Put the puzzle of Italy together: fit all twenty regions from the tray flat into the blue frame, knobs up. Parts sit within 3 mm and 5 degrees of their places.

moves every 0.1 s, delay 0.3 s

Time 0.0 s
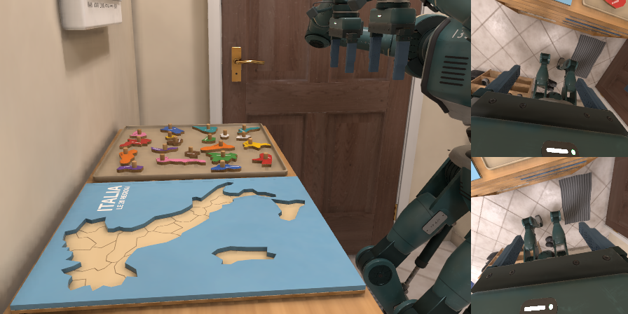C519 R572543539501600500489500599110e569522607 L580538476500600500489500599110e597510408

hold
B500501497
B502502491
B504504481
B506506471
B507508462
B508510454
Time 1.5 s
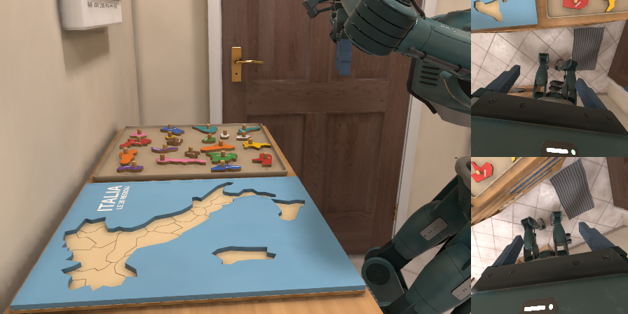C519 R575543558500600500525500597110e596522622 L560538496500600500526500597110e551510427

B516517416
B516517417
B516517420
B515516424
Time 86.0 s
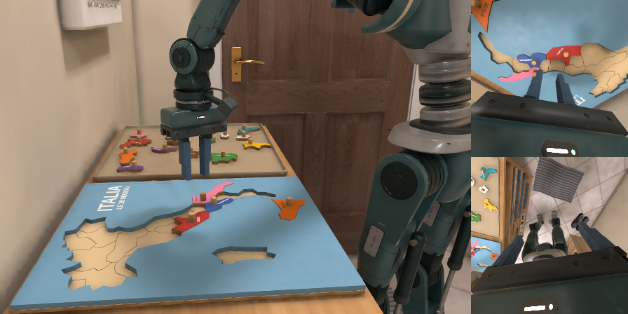C519 R596507584500600500580500559110e653485621 L484579441500600499420499440027e522462423

L505501547501485500500
L504502547501484500500
L504500546500484500500
L503499546500485500500
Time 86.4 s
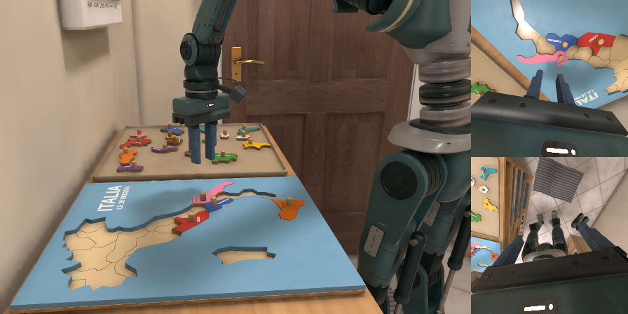C519 R596507584500600500580500559110e653485621 L487578461500600499434499425027e516464427

L503500547501485500500
L504501547501485500500
L503501548500485500500
L502502548500485500500
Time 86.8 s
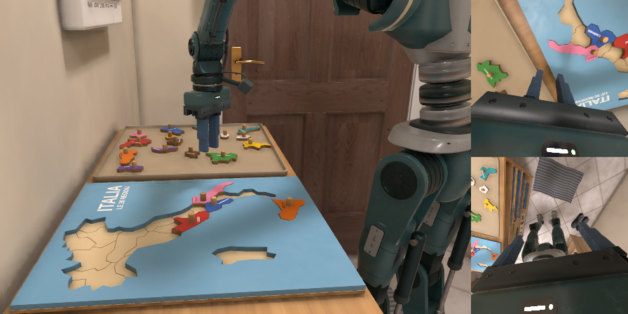C519 R596507584500600500580500559110e653485621 L488578480500600500452499412027e509475429

L502503548500484500500
L503502548500484500500
L504502547500485500500
L504503546501486500500e493548534
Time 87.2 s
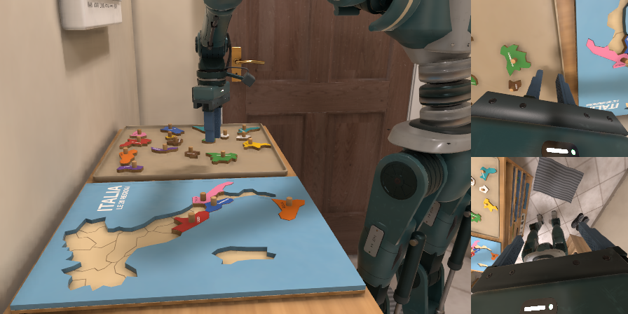C519 R596507584500600500580500559110e653485621 L489579500500600500472500404027e502497434

L504503546500486500500
L504503547500485501500
L504503547500485501500
L504503546500485500500
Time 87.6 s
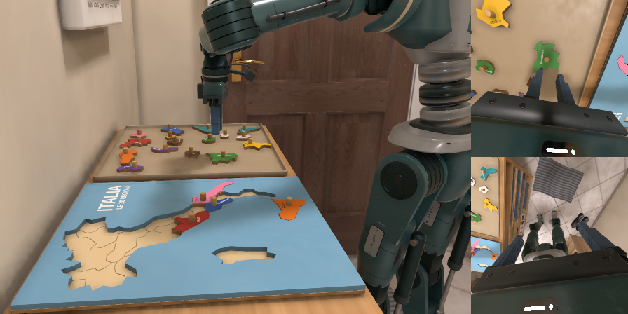C519 R596507584500600500580500559110e653485621 L490580520500600500494500400027e499518448

L505503546500485500500
L505504545501486500500
L505505546501486500500
L504505546500486501500
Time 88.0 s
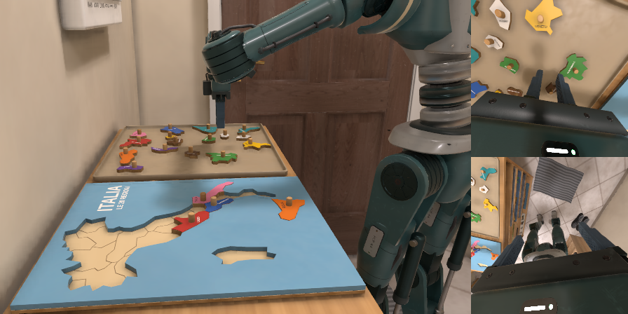C519 R596507584500600500580500559110e653485621 L492581540500600499516499401027e499531468

L504505544500490501500
L504506539500495500500
L503507530
L501508520
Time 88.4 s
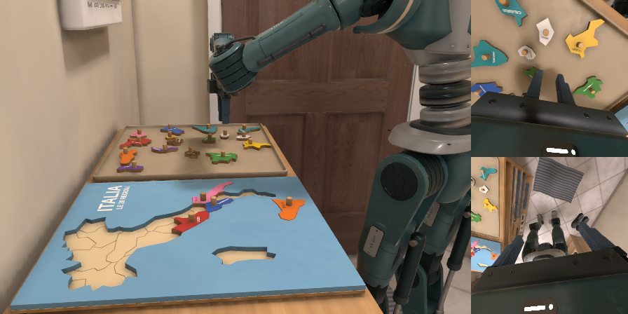C519 R596507584500600500580500559110e653485621 L494583559500600499536500407027e503535487

L500507510501500501500
L499506503
L500505500
L499504499
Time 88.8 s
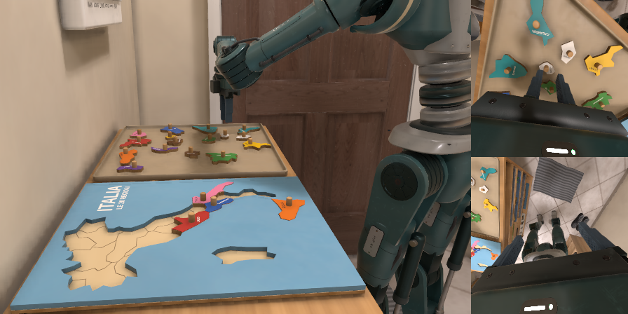C519 R596507584500600500580500559110e653485621 L494586571500600499538499408027e505536497

hold
hold
hold
hold
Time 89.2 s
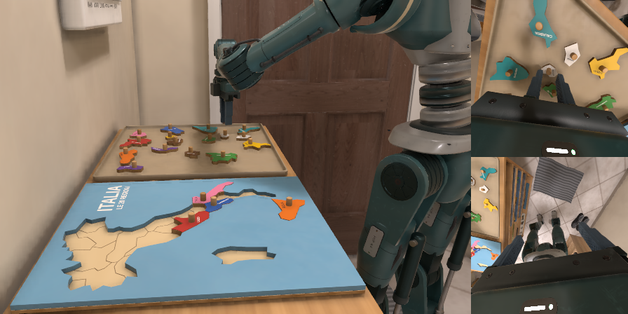C519 R596507584500600500580500559110e653485621 L494588571500600500538500408027e505536496

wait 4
L500501500
L500502500
L500503500
L500503500
L500504500
L500505500
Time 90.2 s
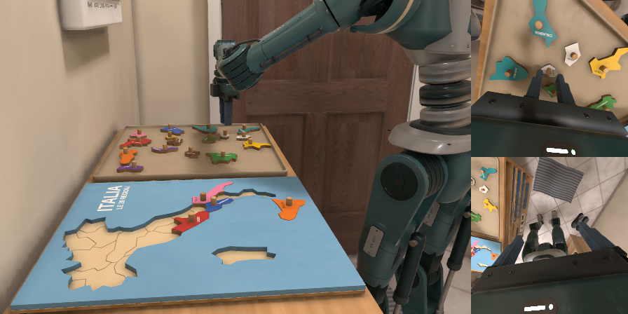C519 R596507584500600500580500559110e653485621 L494589571500600500538500408027e506537496

L500505500
L500505501
L500505501
L500505501
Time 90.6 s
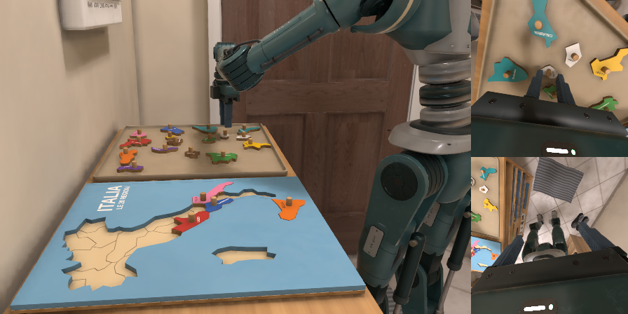C519 R596507584500600500580500559110e653485621 L494590571500600500538500408027e506537496

L500504500
L500504500
L500505500
L500505500
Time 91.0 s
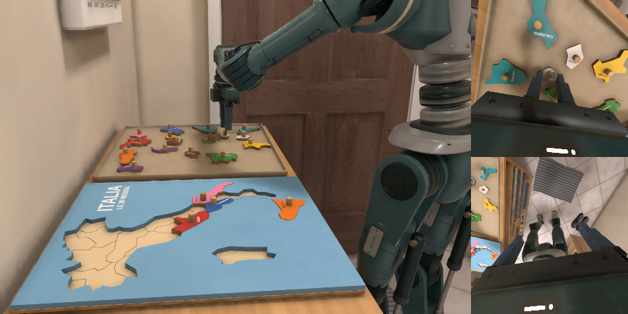C519 R596507584500600500580500559110e653485621 L494593571500600500538500408027e506538497

L500505500
L500505500500500499500
L500504500
L500503500
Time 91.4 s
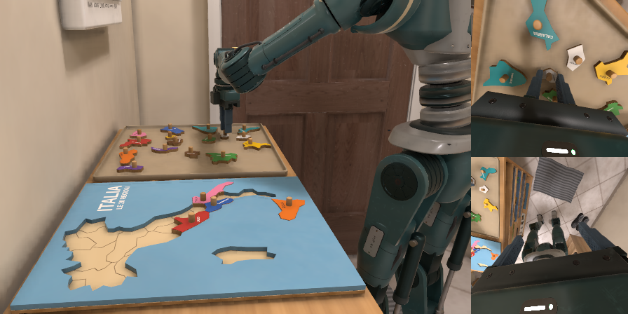C519 R596507584500600500580500559110e653485621 L494594571500600500538500408027e507538497

hold
hold
hold
L500500500500500500473
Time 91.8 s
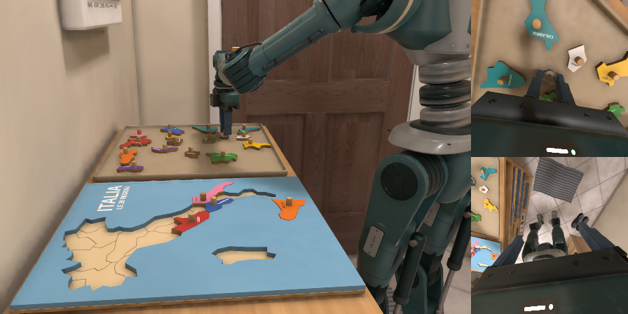C519 R596507584500600500580500559110e653485621 L494596571501600500538500408027e507539497

hold
hold
hold
hold
hold
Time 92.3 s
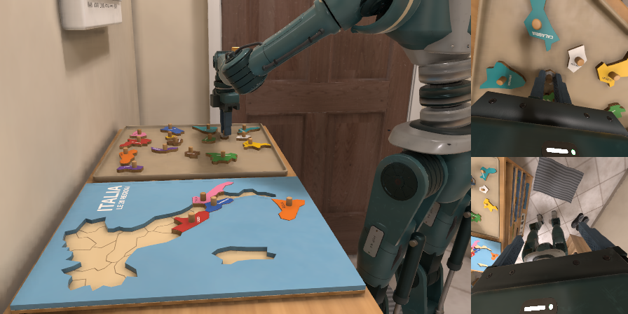C519 R596507584500600500580500559110e653485621 L494596571501600500538500408012e507539497

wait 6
L500492499
L500483497
L499474491
L499471483
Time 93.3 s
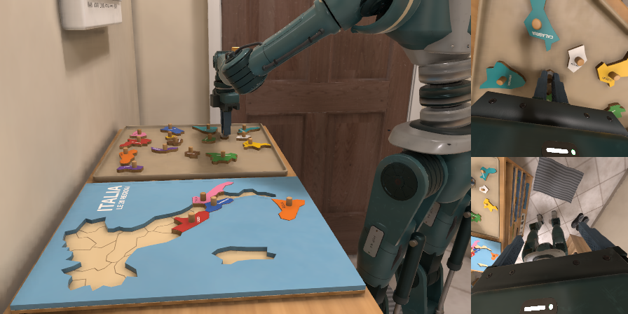C519 R596507584500600500580500559110e653485621 L494595571501600500538500408011e507538497

L498473472
L497478462499499500500
L496485456499498500500
L496490455500496500500
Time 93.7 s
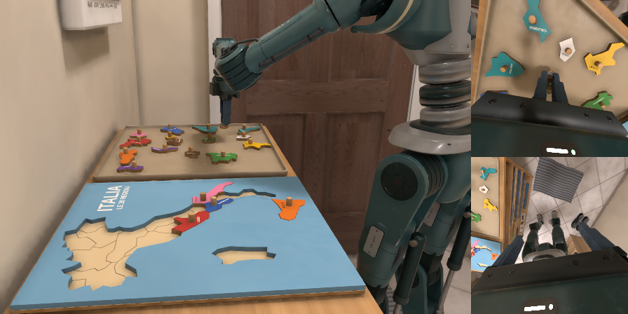C519 R596507584500600499580500559110e653485621 L494584564500600500538500408011e503535489

L496494454500495499500
L497495453500495499500
L497495454499495499500
L497496455499496500500
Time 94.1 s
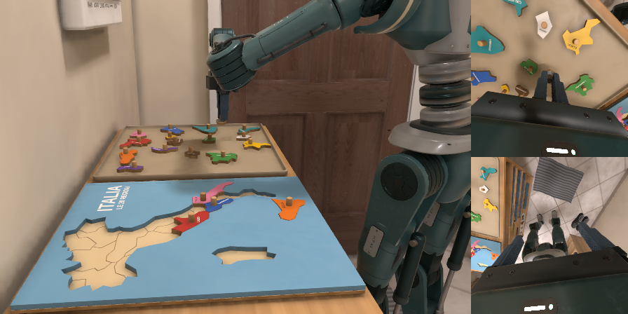C519 R596507584500600499580500559110e653485621 L492579546500600501543501410011e500532471

L496497454500496500500
L496498453500495500500
L496498453500495499500
L497499453500495499500
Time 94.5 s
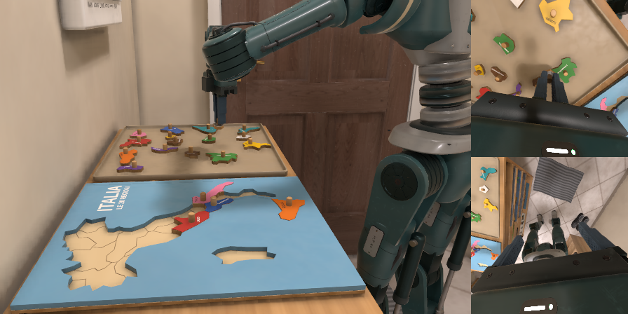C519 R596507584500600499580500559110e653485621 L491577526500600500549500413011e500522451

L498499453500495500500
L498499452500496500500
L497500452500496499500
L496500453500495500500
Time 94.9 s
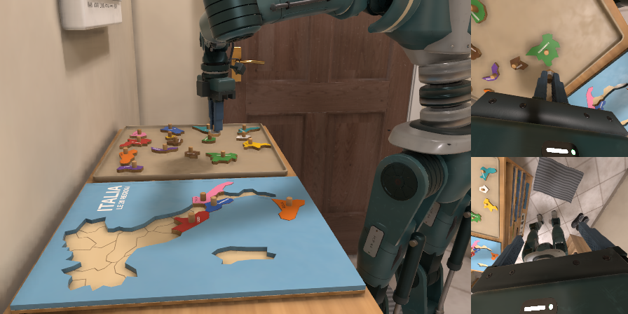C519 R596507584500600499580500559110e653485621 L490577506500600500555500417011e502499435

L496500454500495500500
L496500454500495500500
L497502455500495500500
L497503454500496500500
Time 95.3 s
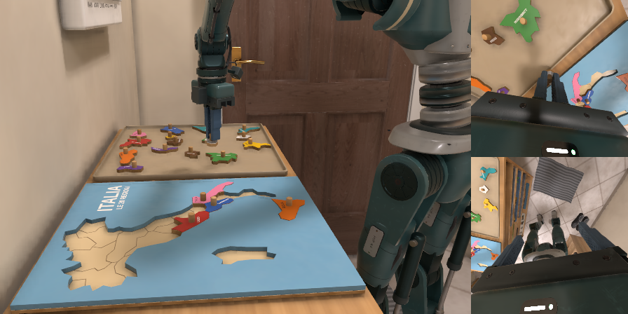C519 R596507584500600500580500559110e653485621 L489577486500600501561500420011e508473432

L497504454499496500500
L496504452499495500500
L496506452500496500500
L496508452500497500500
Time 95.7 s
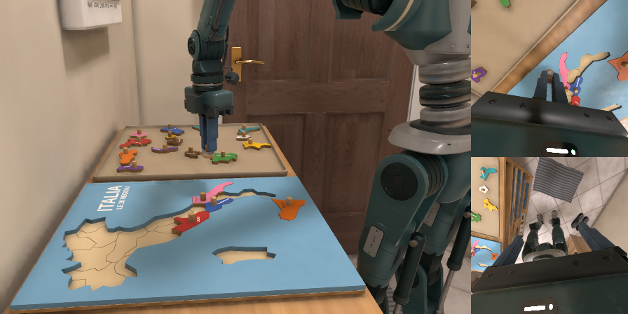C519 R596507584500600500580500559110e653485621 L487578467500600501566500425011e514462431

L497511457
L498514464
L499516478
L499517490
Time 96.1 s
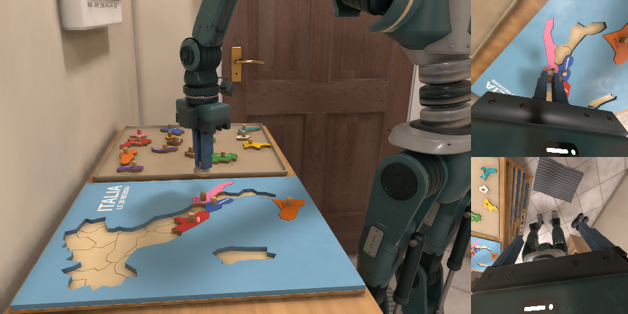C519 R596507584500600500580500559110e653485621 L486581447500600501569500428011e518461427

L499514498
L499509499
L500505500
L500504500
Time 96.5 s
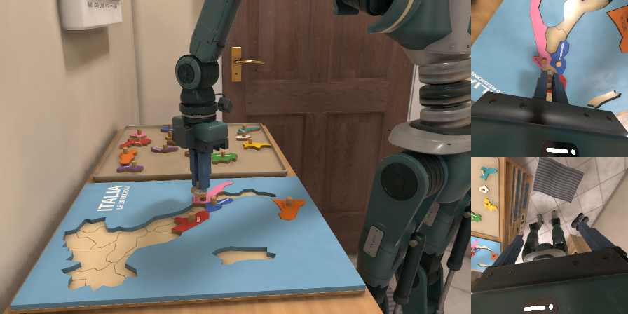C519 R596507584500600500580500559110e653485621 L486587441500600501569500428011e517464426

L499504501
L499504501
hold
hold
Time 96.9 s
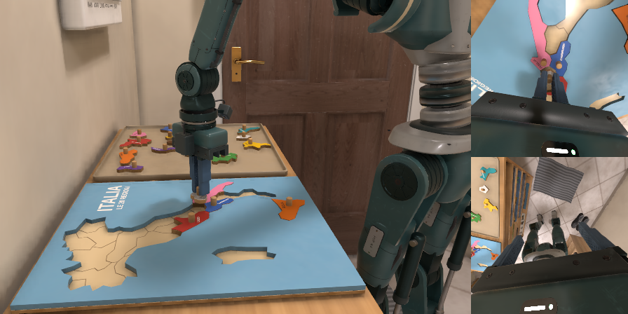C519 R596507584500600500580500559110e653485621 L485590441500600500569500428011e515467426

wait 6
L500501499
hold
L500502500
L500502500
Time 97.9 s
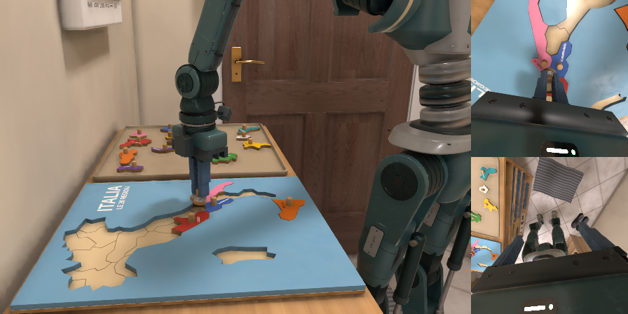C519 R596507584500600500580500559110e653485621 L485591441500600500569500428011e514468427

L500503500
L500503499
L500503500
L500502500
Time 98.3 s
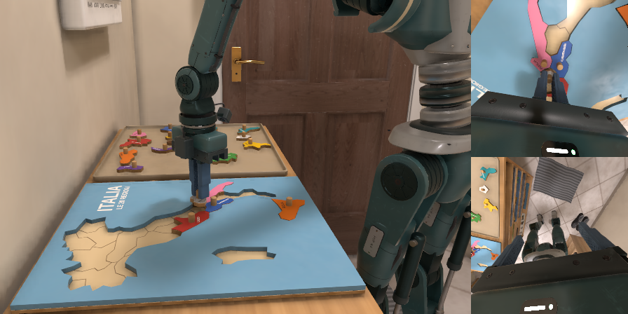C519 R596507584500600500580500559110e653485621 L485591441500600500569500428011e514468427

L500502501500501500500
hold
L500501500
hold
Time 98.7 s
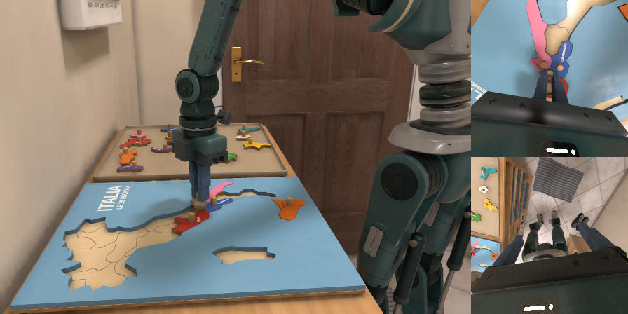C519 R596507584500600500580500559110e653485621 L485592441500600500569500427011e514469427

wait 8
L499500500
hold
L499501500
hold
L500501500
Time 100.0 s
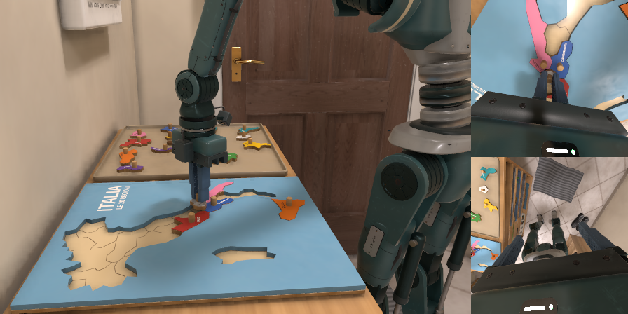C519 R596507584500600500580500559110e653485621 L485593441500600500569500427011e513469427

L500501500
L500501500
L500501500
L500502500
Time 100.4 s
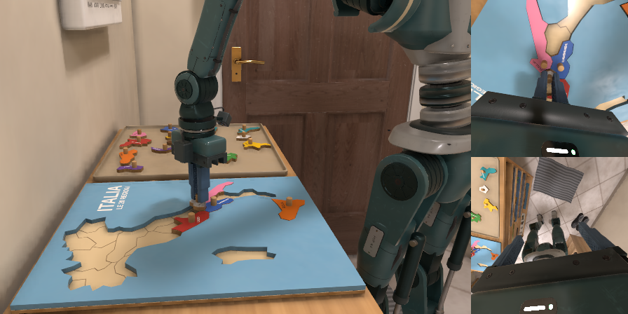C519 R596507584500600500580500559110e653485621 L485593441500600500569500427011e513470427

L500502500
L500502500
L500502500
hold
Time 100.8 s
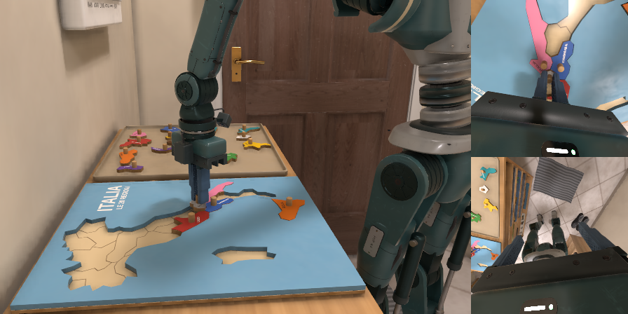C519 R596507584500600500580500559110e653485621 L485594441500600500569500427011e513470427

L500502500
L500502499
L501502499
L501502500
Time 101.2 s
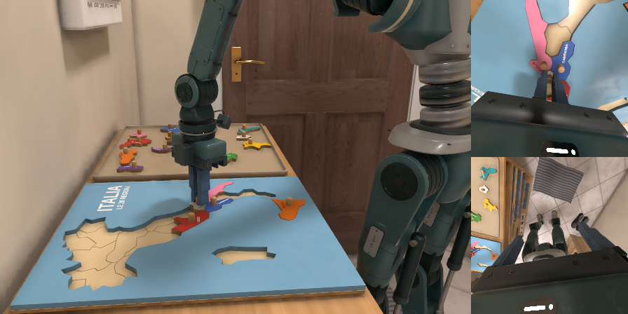C519 R596507584500600500580500559110e653485621 L485595441500600500569500427011e513471427

hold
L500501501
L500500500
hold
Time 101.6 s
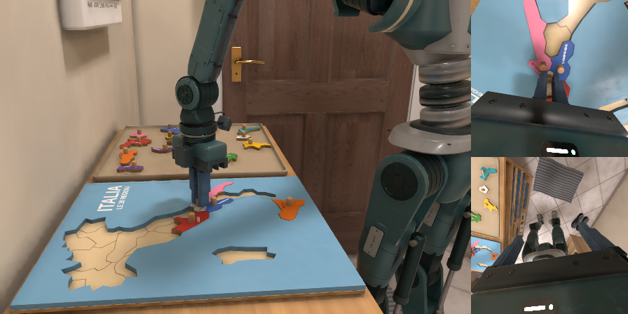C519 R596507584500600500580500559110e653485621 L485595441500600500569500427011e512471427

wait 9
L500500500500500500514
L500500500500500500508
hold
hold
hold
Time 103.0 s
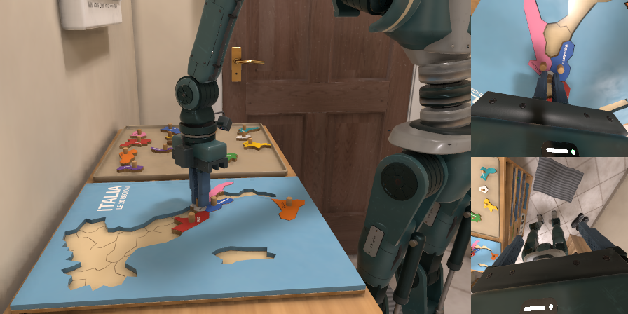C519 R596507584500600500580500559110e653485621 L485595441500600500569500427016e512471427

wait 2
L500497500
L500494500
L500491501
L500489501500500500504
L499487500
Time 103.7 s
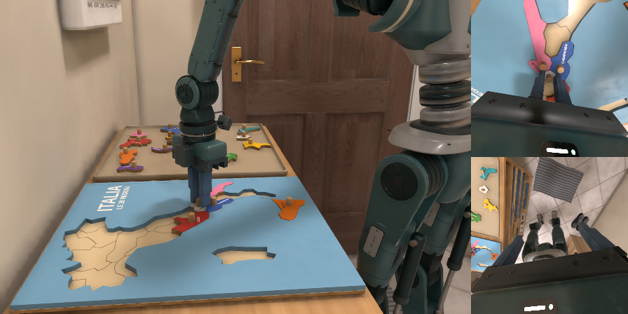C519 R596507584500600500580500559110e653485621 L485594441500600500569500427019e513470427

L500487499500500500509
L500489499
L500493500
L500497500
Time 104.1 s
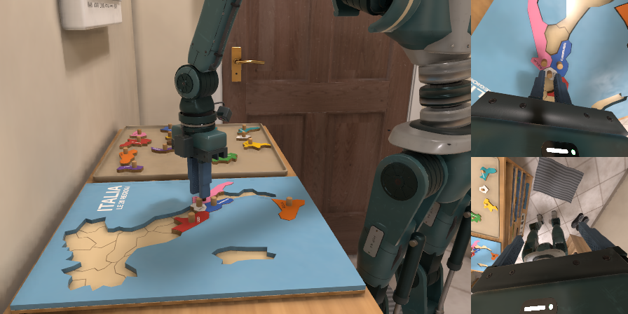C519 R596507584500600500580500559110e653485621 L485589441500600500569500427019e515466427

hold
hold
hold
hold
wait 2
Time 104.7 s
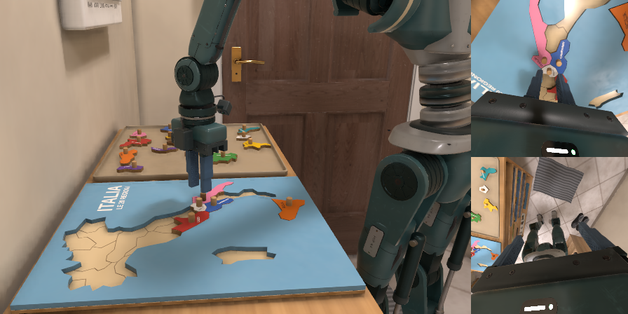C519 R596507584500600500580500559110e653485621 L485587441500600500569500427028e516465426

hold
L500492501
L500485505
L500481515
L501483527
L500488537500503500500
L500493544500507500500e492502508
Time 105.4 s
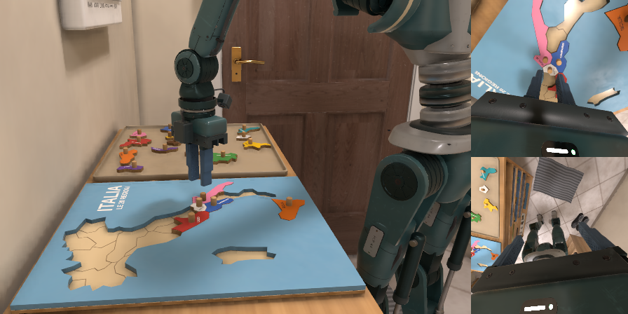C519 R596507584500600500580500559110e653485621 L485582444500600500569500427028e518461427

L499497546500510499500
L498498546500512500500
L499499546500512500500
L500499546501512500500
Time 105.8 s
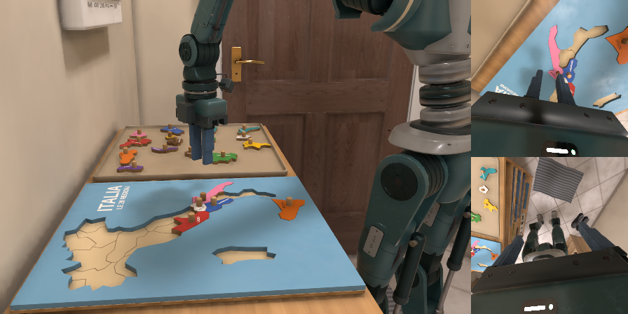C519 R596507584500600500580500559110e653486621 L485578461500600500562500422028e515461430

L499500546501512500500
L499501546500512500500
L499502546500512500500
L500502547500512500500
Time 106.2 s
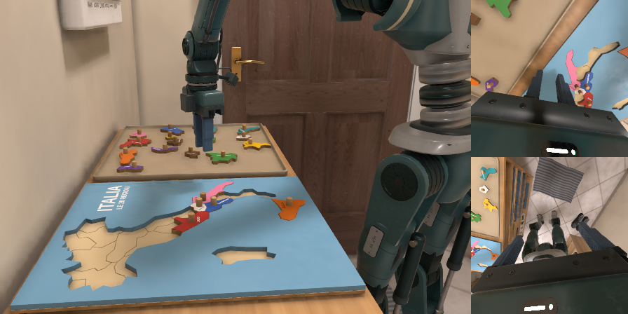C519 R596507584500600500580500559110e653485621 L485578480500600500547500412028e509470432

L500502547500512500500
L500503548500512500500
L499503546500512501500e496575523
L500503547500512501500
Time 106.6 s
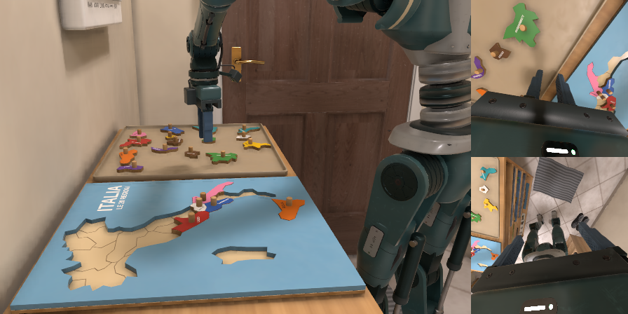C519 R596507584500600500580500559110e653485621 L485579500501600500530499405028e503494434

L500503547500512500500
L500505547500512500500
L498505547500513500500
L498505546501513500500
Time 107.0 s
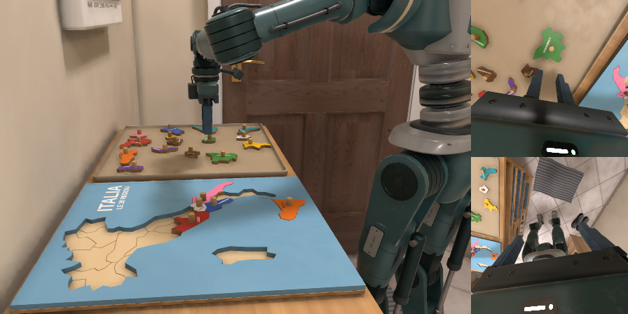C519 R596507584500600500580500559110e653485621 L484580520501600500513499401028e501522447

L499505546501512501500
L500506547500511501500
L500506544500509501500
L499507539500506500500
